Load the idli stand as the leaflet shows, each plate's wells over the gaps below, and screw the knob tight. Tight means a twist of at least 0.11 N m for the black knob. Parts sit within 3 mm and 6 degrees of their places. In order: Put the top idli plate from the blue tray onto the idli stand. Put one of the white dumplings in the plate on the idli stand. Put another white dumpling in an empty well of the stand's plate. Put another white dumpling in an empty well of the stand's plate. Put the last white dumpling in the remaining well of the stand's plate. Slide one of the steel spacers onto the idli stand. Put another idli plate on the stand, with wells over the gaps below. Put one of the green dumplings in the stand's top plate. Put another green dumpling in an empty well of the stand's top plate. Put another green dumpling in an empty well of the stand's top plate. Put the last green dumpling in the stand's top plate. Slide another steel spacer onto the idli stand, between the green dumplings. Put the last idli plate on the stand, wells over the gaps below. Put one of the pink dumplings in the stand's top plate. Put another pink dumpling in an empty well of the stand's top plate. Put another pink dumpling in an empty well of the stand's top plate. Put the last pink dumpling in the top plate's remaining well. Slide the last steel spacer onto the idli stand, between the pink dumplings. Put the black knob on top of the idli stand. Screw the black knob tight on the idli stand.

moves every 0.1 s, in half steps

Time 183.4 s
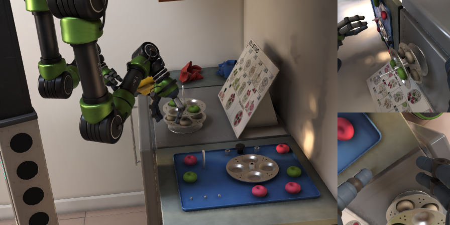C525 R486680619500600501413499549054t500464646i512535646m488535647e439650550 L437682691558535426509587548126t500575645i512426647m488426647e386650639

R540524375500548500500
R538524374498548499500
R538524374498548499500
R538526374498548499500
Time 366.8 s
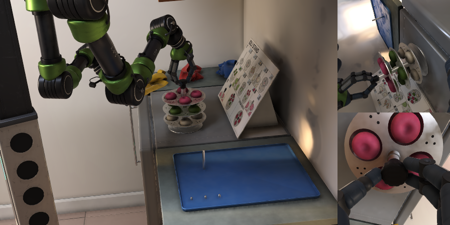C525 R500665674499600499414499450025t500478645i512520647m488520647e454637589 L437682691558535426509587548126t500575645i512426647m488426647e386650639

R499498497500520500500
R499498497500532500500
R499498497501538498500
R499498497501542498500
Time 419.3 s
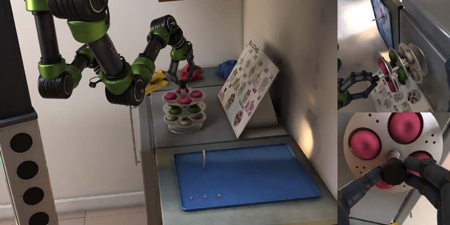C525 R500665674498600500414499449026t500477646i512521647m488520647e454637589 L437682691558535426509587548126t500575645i512426647m488426647e386650639

Rt500506498i500496499m500495499
hold
hold
Rt500506498
hold
Rm500495498
Rt500507498
hold
hold
hold
Ri500495499
Ri500495498
Rm500494498
Rt500508497
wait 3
R498498496500512500500i500495499
R498498496500538500500
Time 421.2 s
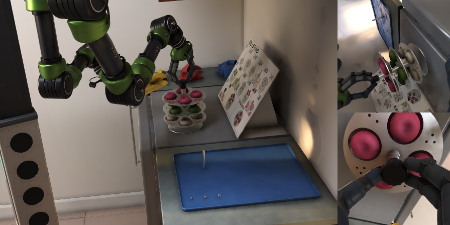C525 R500666674498600500412499452025t500477645i512520646m488520646e454637589 L437682691558535426509587548126t500575645i512426647m488426647e386650639

R498498496498562499500t500509498
R499498497498578499500
R499498497498584499500
R499498497501586498500
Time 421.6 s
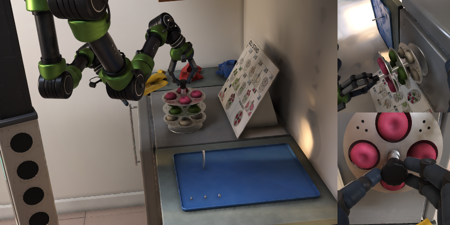C525 R500665674498600500401498490025t500478645i512520646m488520646e454635593 L437682691558535426509587548126t500575645i512426647m488426647e386650639

R499498497501572498500
R499498497501548498500
hold
hold
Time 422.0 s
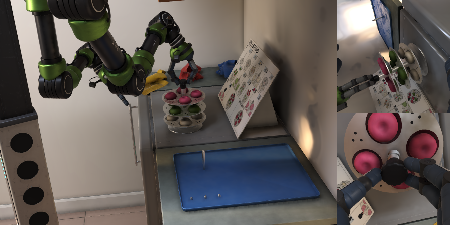C525 R500665674499600501401499516025t500478645i512520646m488520646e455632597 L437682691558535426509587548126t500575645i512426647m488426647e386650639

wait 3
Rt500504499i500497499m500497499
Rt500499500i500499500m500499500
Rt500498500i500502500m500502500
Rt500497500i500503500m500503500
Rt500497500i500504500m500504500
hold
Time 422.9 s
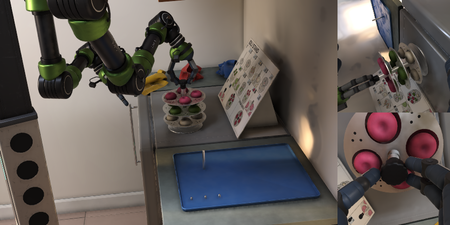C525 R500665674499600501401499517031t500475645i512523647m488522646e455632597 L437682691558535426509587548126t500575645i512426647m488426647e386650639

Rt500499500m500503500
Ri500502500
Ri500501500
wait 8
R499498497498482499500t500499500i500501500m500501500
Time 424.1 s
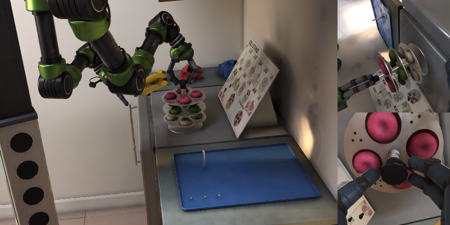C525 R500665674499600501401499516035t500473645i512525647m488525646e455632597 L437682691558535426509587548126t500575645i512426647m488426647e386650639

R499498497497462498500
R500500496498436499500
R500500496498418499500
R500500496500406500500
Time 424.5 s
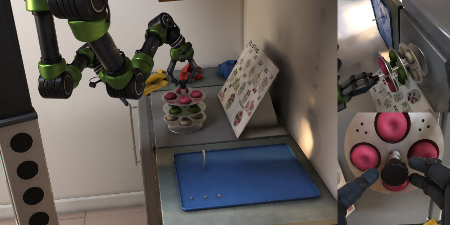C525 R500666674499600499401499483037t500473645i512526647m488526646e454634594 L437682691558535426509587548126t500575645i512426647m488426647e386650639

R499498497501402498500
R501500498503414499500
R501498498503430499500
R501498498503456499500
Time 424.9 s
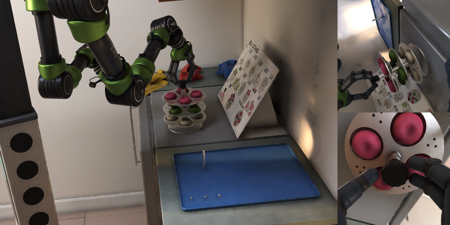C525 R500666674500600499419500442037t500473645i512526647m488526646e454638588 L437682691558535426509587548126t500575645i512426647m488426647e386650639

hold
hold
hold
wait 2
Rt500505500i500495500m500495500
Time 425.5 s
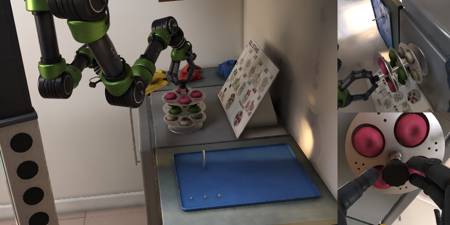C525 R500666674500600500423500437037t500473645i512526647m488526646e454638587 L437682691558535426509587548126t500575645i512426647m488426647e386650639

hold
Rt500505500i500495500
Rt500505500i500495500m500499500
Rt500505500i500495500m500501500
Rt500502499i500498499m500498499
Rt500504498i500496498m500495499
Rt500505498m500494499
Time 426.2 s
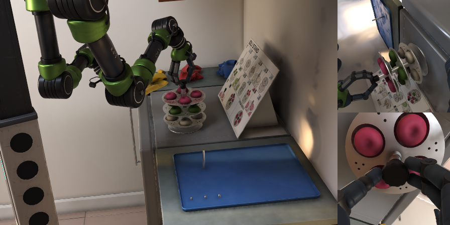C525 R500666674500600500423500437027t500478645i512521647m488523646e455638587 L437682691558535426509587548126t500575645i512426647m488426647e386650639

R497500498500506500500i500495499
R497498498500516500500
R498498496500534500500
R498500496500554500500
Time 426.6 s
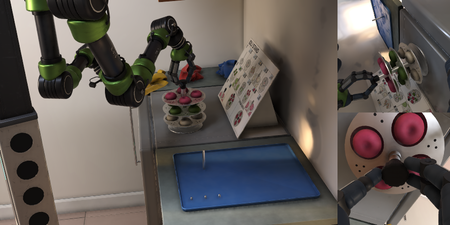C525 R500666674500600500417500445026t500478645i512521647m488522647e454638588 L437682691558535426509587548126t500575645i512426647m488426647e386650639

R498500496500572500500
R498500496500582500500
R498500496500588500500
R498500496500590500500
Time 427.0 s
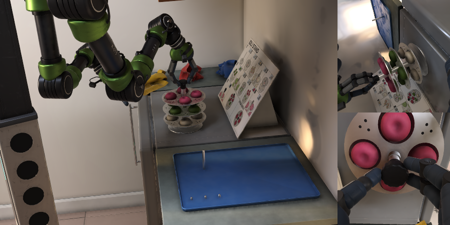C525 R500666673499600500401499485026t500478645i512520647m488522646e454636592 L437682691558535426509587548126t500575645i512426647m488426647e386650639

R497498498500588500500
R497498498500584500500
R499498497500574500500
R499500497498560499500
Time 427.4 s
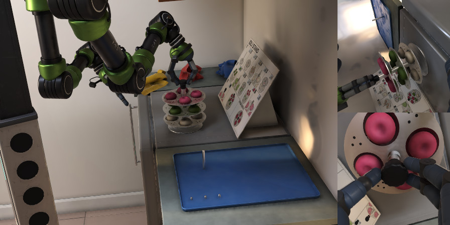C525 R500666673499600501404499528026t500478645i512520647m488521646e455631598 L437682691558535426509587548126t500575645i512426647m488426647e386650639

R499500497498540499500
hold
R499500497500510500500
hold
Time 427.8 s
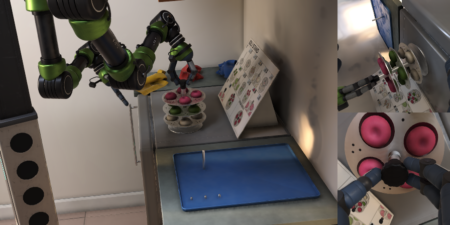C525 R500666673500600500409500541026t500478645i512520647m488521646e456629601 L437682691558535426509587548126t500575645i512426647m488426647e386650639

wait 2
Rt500504499i500498499m500497499
Rt500501500i500499500m500499500
Rt500499500i500501500m500501500
Rt500498500i500502500m500502500
Rt500497500i500504500m500504500
Rt500496500i500504500m500504500
R499498497
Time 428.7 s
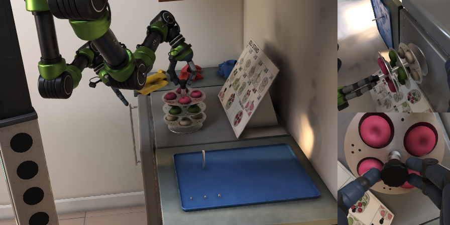C525 R500666673500600500409500541033t500475646i512524647m488525647e456629601 L437682691558535426509587548126t500575645i512426647m488426647e386650639

Ri500503500
R499498497500498500500
R501496498500486500500
R500496500500466500500
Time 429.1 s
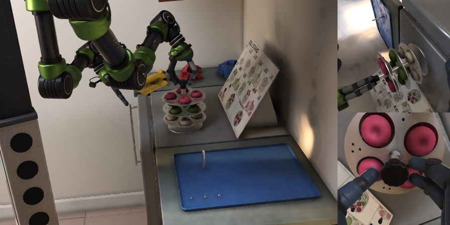C525 R500666673500600500408500538037t500473646i512526647m488526647e456629601 L437682691558535426509587548126t500575645i512426647m488426647e386650639

R500496500500434500500
R500498500500402500500
R498498499500378500500
R499498497501366498500
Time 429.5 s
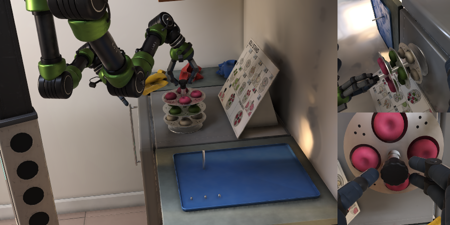C525 R500666674499600499401499488037t500473646i512527647m488526647e455633595 L437682691558535426509587548126t500575645i512426647m488426647e386650639

R499496497503376499500
R501496498504396498500
R501496498503432499500
hold
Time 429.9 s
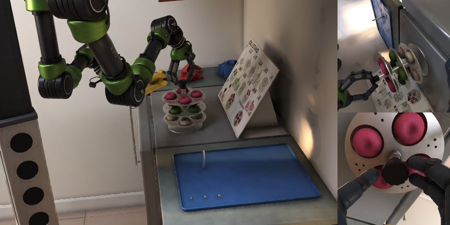C525 R500665674500600499421500439037t500472646i512527647m488526647e454638588 L437682691558535426509587548126t500575645i512426647m488426647e386650639

hold
hold
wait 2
Rt500504500i500495500m500496500
Rt500505500m500495500
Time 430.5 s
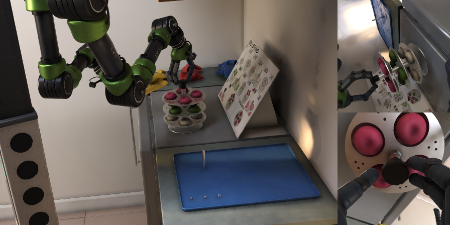C525 R500665674500600500423500437036t500473646i512526647m488526647e455638587 L437682691558535426509587548126t500575645i512426647m488426647e386650639

Rt500505500i500495500m500495500
Rt500505500i500494500m500495500
Rt500505500i500499500m500495500
Rt500501500i500498500m500499500
Rt500504498i500496498m500497498
Rt500505498i500494498m500496498
R499500497501502498500t500507498i500493498m500494498
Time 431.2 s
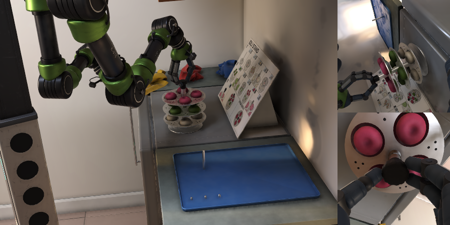C525 R500666674500600499423500437026t500478645i512522647m488521646e455638588 L437682691558535426509587548126t500575645i512426647m488426647e386650639

R500500496501512498500m500495499
R500500496503526499500
R499500495502546501500t500505498
R499500495500564500500
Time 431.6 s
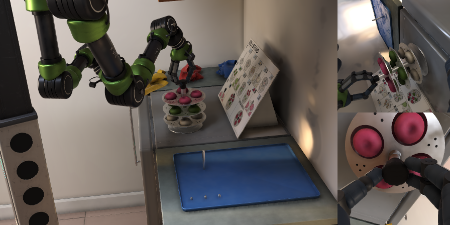C525 R500666674500600500416500446026t500479645i512522647m488521646e454638588 L437682691558535426509587548126t500575645i512426647m488426647e386650639

R499500495500578500500
R499500495498586499500
R500500496500588500500
R500500496500588500500
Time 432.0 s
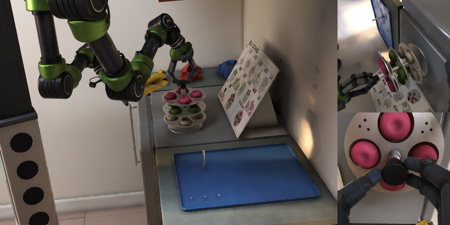C525 R500666674500600500401500486026t500478645i512521647m488521646e454635593 L437682691558535426509587548126t500575645i512426647m488426647e386650639

R499500497501586498500
R498500496499580497500
R498500496498566499500
R499500497498548499500
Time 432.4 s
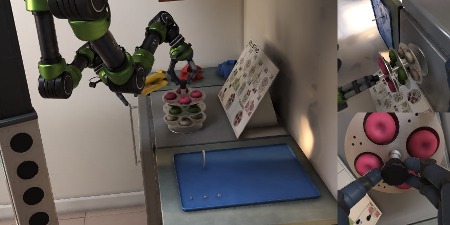C525 R500666673501600500404500529026t500478645i512521647m488521646e455631599 L437682691558535426509587548126t500575645i512426647m488426647e386650639

R499500497500530500500
hold
hold
hold
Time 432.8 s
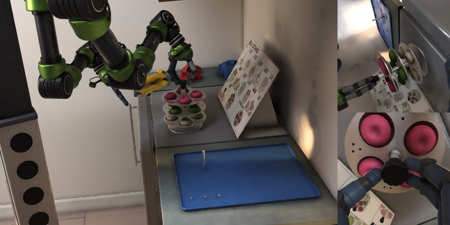C525 R500666673501600500409500542026t500478645i512521647m488521646e456629601 L437682691558535426509587548126t500575645i512426647m488426647e386650639

hold
Rt500505499i500497499m500497499
Rt500502500i500499500m500499500
Rt500499500i500501500m500501500
Rt500498500i500502500m500502500
Rt500496500i500503500m500504500
Ri500504500m500504500
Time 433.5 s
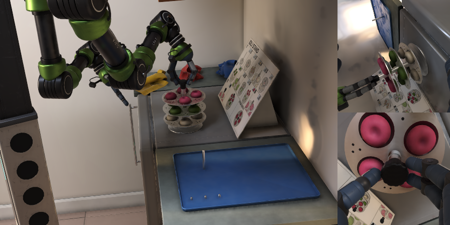C525 R500666673500600500409500542031t500475645i512523647m488523646e456629601 L437682691558535426509587548126t500575645i512426647m488426647e386650639

Rt500497500
Ri500503500m500502500
R498498496500498500500
R498498496499484502500m500501500
R497498498499466502500
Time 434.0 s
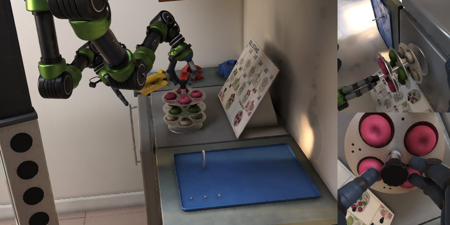C525 R500666673500600500408500540036t500473645i512527647m488526647e456629601 L437682691558535426509587548126t500575645i512426647m488426647e386650639

R497500498499432502500
R498500499500402500500
R498498499500376500500
R501498498501366498500
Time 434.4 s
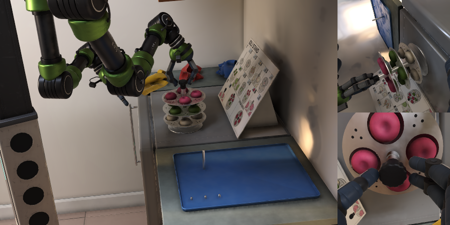C525 R500666674499600499400499497037t500473645i512527647m488526647e454634595 L437682691558535426509587548126t500575645i512426647m488426647e386650639

R501496498503376499500
R501496498504398498500
R501496498504432498500
hold
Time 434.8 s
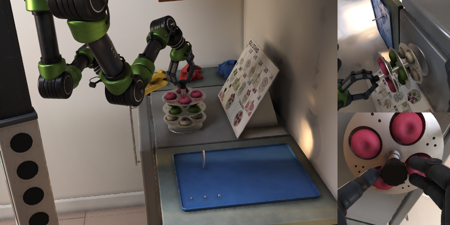C525 R500666674500600499419500441037t500473645i512527647m488526647e454638588 L437682691558535426509587548126t500575645i512426647m488426647e386650639

hold
hold
hold
hold
Rt500504500i500495500m500496500
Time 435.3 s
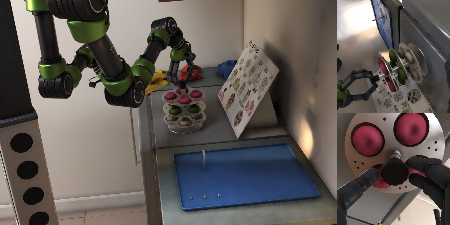C525 R500666674501600500423501436037t500473645i512527647m488526647e454638587 L437682691558535426509587548126t500575645i512426647m488426647e386650639

Rt500505500m500495500
Ri500495500
Rt500505500i500494500m500495500
Rt500499500i500494500m500495500
Rt500501500i500499500m500499500
Rt500504499i500497499m500498499
Rt500507498i500496498m500497499
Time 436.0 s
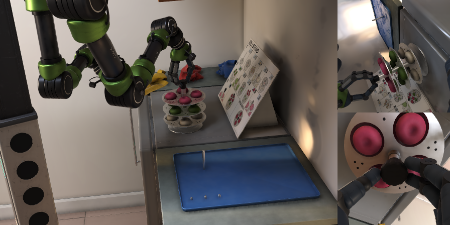C525 R500666674501600500423501436027t500477646i512522647m488521647e454638587 L437682691558535426509587548126t500575645i512426647m488426647e386650639

R501500498500502500500
R502500497499512502500t500506498i500495498m500496499
R503500495499526502500
R503500495500548500500
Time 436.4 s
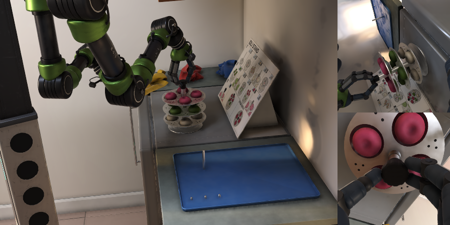C525 R500666674500600500418500442026t500478645i512522647m488521647e454638588 L437682691558535426509587548126t500575645i512426647m488426647e386650639

R501500494500564500500
R501500494500578500500t500504499i500495499
R501500494500586500500t500505499
R500500496500590500500t500504499
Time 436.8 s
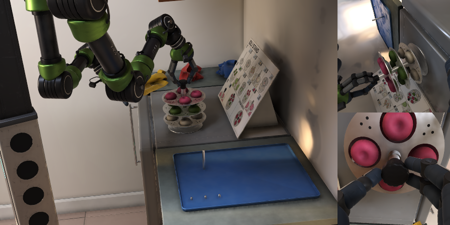C525 R500666674499600500402499480026t500478645i512522647m488521647e454636591 L437682691558535426509587548126t500575645i512426647m488426647e386650639

R499500495500590500500m500496499
R499500495499586497500
R499500495499578497500t500505499m500495499
R499500495498564499500
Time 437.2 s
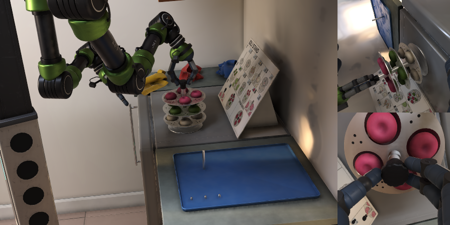C525 R500666673500600500403500525026t500478645i512521647m488521647e455632597 L437682691558535426509587548126t500575645i512426647m488426647e386650639

R499500495500548500500
R499500495500530500500
hold
hold
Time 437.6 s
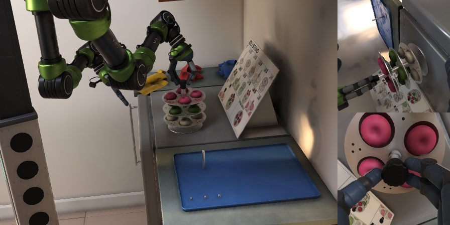C525 R500666673500600501409500542026t500478645i512521647m488521647e456630600 L437682691558535426509587548126t500575645i512426647m488426647e386650639

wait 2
Rt500504499i500496499m500496499
Rt500501500i500499500m500499500
Rt500499500i500501500m500501500
Rt500498500i500502500m500502500
Rt500496500i500504500m500504500
R499500497t500496500i500504500m500504500
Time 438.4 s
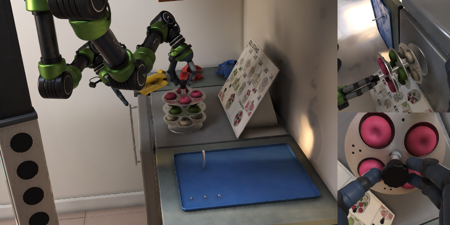C525 R500666673500600500409500542032t500475645i512524647m488524647e456630600 L437682691558535426509587548126t500575645i512426647m488426647e386650639

hold
hold
R499498497500498500500
R499498497500484500500
R498498499499466502500
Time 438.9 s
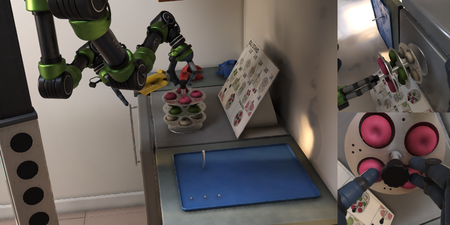C525 R500666673500600500408500540037t500473645i512527647m488527647e456630600 L437682691558535426509587548126t500575645i512426647m488426647e386650639

R498498499499432502500t500499500
R500498500500402500500
R501498498500376500500
R501498498503366499500
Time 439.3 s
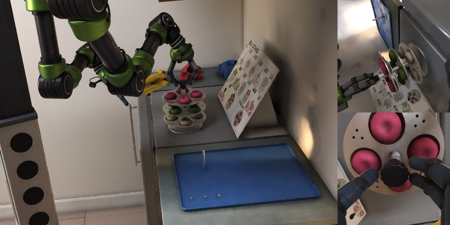C525 R500666674499600499400499497037t500472645i512527647m488527647e455634595 L437682691558535426509587548126t500575645i512426647m488426647e386650639

R501498498503376499500
R500496500504398498500
R501496498503432499500
hold
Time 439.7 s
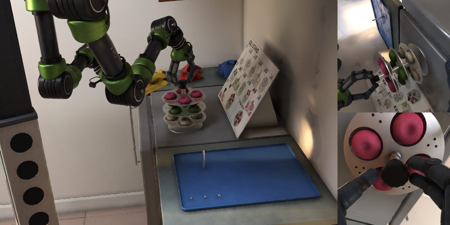C525 R500666674500600499419499441037t500472645i512527647m488527647e455638588 L437682691558535426509587548126t500575645i512426647m488426647e386650639

hold
R499500497
hold
R499498497501500498500
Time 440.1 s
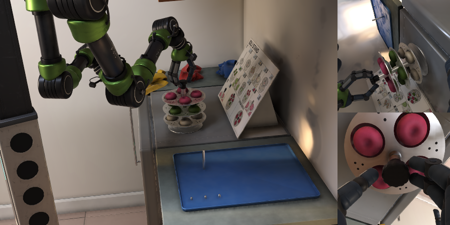C525 R500666674499600499423499436037t500472645i512527647m488527647e455638587 L437682691558535426509587548126t500575645i512426647m488426647e386650639

hold
hold
Rt500504500i500495500m500495500
Rt500505500i500494500m500494500
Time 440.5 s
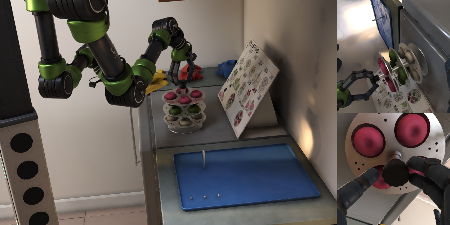C525 R500666674500600500423500436034t500474645i512525647m488525647e455638587 L437682691558535426509587548126t500575645i512426647m488426647e386650639

Rt500505500
Rt500505500m500499499
Rt500505500i500499499
Rt500501500i500498499m500498499
Rt500503499i500495499m500495499
Rt500504498i500493498m500493499
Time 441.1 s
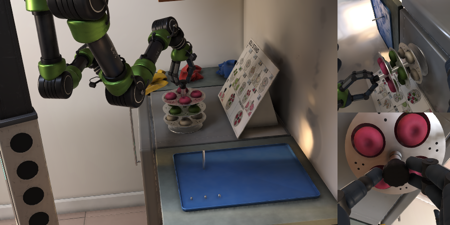C525 R500666674500600500423500436027t500478645i512523647m488523647e455638587 L437682691558535426509587548126t500575645i512426647m488426647e386650639

R498498496500502500500
R499498497500512500500
R498496499500528500500
R498496499500548500500t500505499i500495499
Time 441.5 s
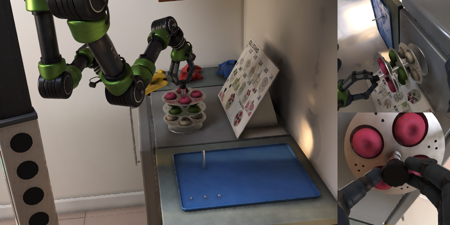C525 R500666674500600499418500443027t500478645i512522647m488522647e454638588 L437682691558535426509587548126t500575645i512426647m488426647e386650639

R498496499501564498500
R499496497501578498500
R499496497501586498500
R499498497500590500500
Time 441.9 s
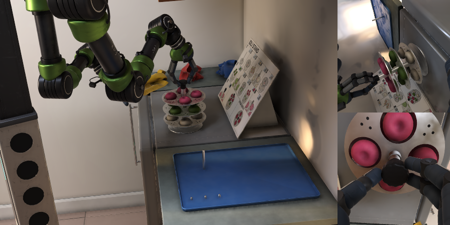C525 R500666674500600500402500480026t500478645i512522647m488521647e454636592 L437682691558535426509587548126t500575645i512426647m488426647e386650639

R499498497500590500500
R499498497498586499500
R498496496498580499500
R498496496498566499500
